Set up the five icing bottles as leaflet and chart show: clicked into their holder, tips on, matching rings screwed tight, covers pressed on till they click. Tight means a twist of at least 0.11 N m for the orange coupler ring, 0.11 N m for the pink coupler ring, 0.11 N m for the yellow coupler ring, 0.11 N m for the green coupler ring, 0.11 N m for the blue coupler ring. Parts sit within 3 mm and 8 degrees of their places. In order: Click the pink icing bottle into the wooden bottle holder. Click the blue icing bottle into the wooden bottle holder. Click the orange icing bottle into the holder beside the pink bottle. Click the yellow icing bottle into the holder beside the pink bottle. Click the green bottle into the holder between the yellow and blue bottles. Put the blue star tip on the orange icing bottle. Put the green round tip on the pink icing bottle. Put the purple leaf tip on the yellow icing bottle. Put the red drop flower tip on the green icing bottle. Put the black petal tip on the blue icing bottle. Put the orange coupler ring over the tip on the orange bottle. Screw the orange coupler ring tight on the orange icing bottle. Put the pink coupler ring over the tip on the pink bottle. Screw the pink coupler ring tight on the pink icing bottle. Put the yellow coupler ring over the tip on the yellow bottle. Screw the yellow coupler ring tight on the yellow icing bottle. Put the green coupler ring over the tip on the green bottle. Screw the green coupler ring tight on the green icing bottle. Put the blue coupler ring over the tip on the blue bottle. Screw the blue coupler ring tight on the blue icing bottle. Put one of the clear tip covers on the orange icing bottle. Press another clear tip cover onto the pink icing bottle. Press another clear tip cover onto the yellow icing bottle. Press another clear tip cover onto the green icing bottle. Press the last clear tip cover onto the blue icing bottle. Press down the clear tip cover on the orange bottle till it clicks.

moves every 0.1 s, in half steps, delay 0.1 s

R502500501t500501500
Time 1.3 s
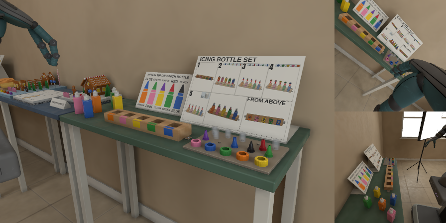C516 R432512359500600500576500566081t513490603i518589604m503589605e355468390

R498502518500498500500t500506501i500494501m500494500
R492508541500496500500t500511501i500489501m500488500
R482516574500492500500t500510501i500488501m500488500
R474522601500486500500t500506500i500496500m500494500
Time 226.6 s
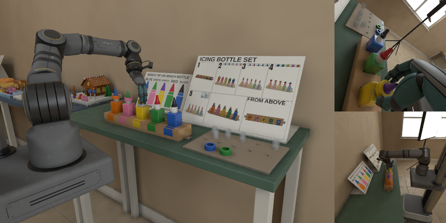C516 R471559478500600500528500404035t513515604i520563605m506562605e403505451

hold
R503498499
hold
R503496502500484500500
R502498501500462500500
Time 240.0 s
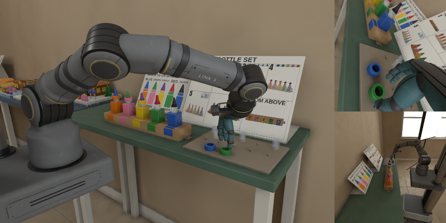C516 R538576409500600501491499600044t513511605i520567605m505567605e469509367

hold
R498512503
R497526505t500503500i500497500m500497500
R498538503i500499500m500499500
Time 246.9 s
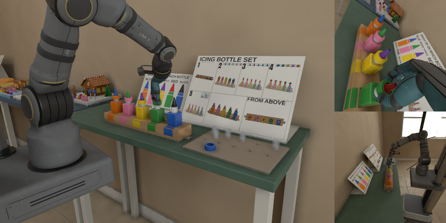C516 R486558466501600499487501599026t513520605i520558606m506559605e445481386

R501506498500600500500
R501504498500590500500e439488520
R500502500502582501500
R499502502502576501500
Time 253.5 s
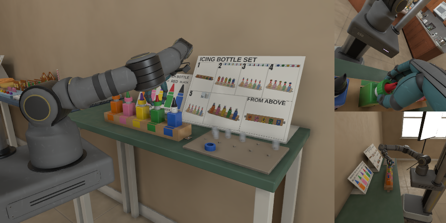C516 R486559466500600500402500479026t513520604i520558605m506559605e483523403

R501500498500626500500
R501500498500632500500e472472379
R501500498500634500500
R501500498503634499500
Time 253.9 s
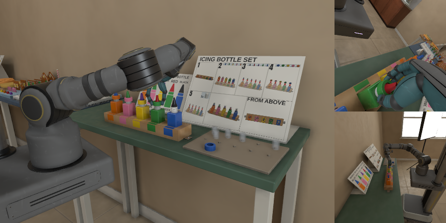C516 R486559466501600499411501545026t513520604i521558605m506559605e481519386

R501500498503634499500
R500500500503632499500
R500500500502632501500
R500498500502632501500
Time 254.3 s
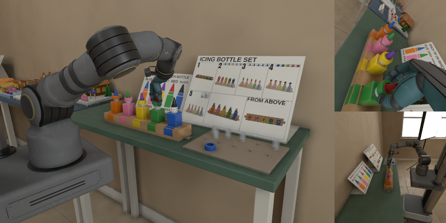C516 R486559466501600499469501595026t513520604i521558605m506559605e469507369

R500498500501632498500
R500498500501632498500
R500502500501628498500e325400634
R500510500500624500500
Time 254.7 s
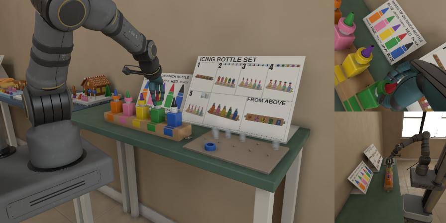C516 R486558466501600499545500589026t513520604i521557605m506559605e443482377

R500512500499624502500
R502508501502628501500e473492588
R503502499501632498500
R503500499499634497500e466508621
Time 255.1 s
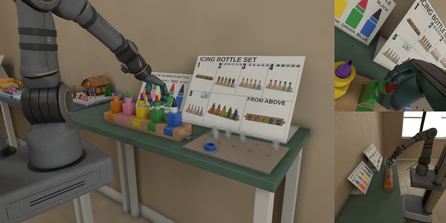C516 R486559466499600499593501536026t513520604i521557605m506558605e426475396

R503498499499634497500t503516496m499491497
R502498501499632497500
R502498501501632498500
R500500500500632500500e486566634
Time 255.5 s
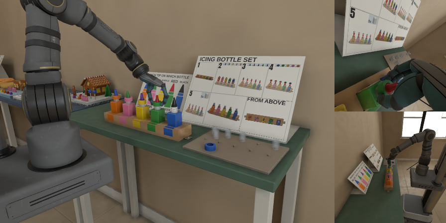C516 R487559465500600500591500459026t513520604i520557605m506558605e419477418

R500500500500632500500
R500500500500630500500e538572599
R501500503500614500500
R501500503502592501500t501514497i499493499m500493498
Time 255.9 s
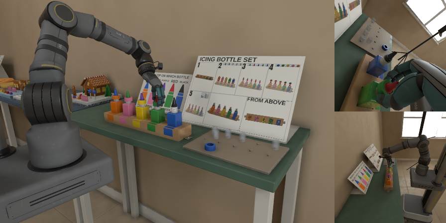C516 R486559465501600499536499407026t514520604i520557605m505558605e419489439

R500498500502558501500t500506499i499497499m500497499
R501496498t500499500i500501500m500501500
Ri500502500
Rt501499500i500503500m500502500
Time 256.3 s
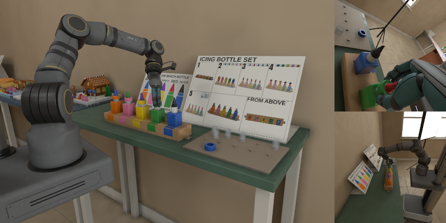C516 R486560465501600499494499400028t513518604i520557605m505558605e424496446

R500496500502500501500t501499500i500503500m500503500
Rt501496500i500505500m500505500
Rt500494500i500506500m500506500
Rt499496500i500505500
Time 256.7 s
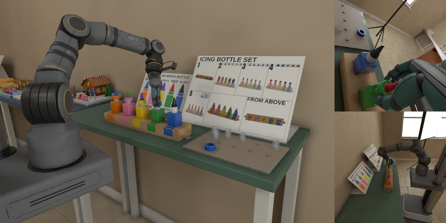C516 R486559466500600500493500400033t514516604i520561605m505562605e425496446

Rt499498500
hold
R500498500
R499496502500492500500
R499496502500472500500e487484487
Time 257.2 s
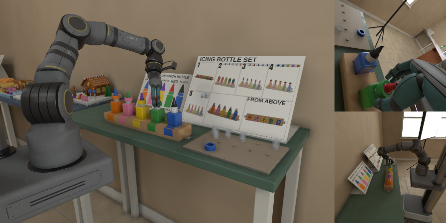C516 R486559466500600500493500400042t513512604i520566605m505566605e425495446

R500496500500444500500
R501496498500410500500e462452449
R501496498500386500500
R501496498500372500500e470430401
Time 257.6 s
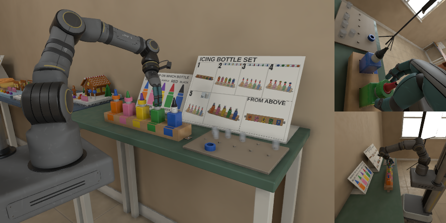C516 R486559466500600500520500402042t513512604i520566605m505566605e421491442

R501496498500368500500
R500498500500368500500
R500500500500368500500
R500502500500368500500
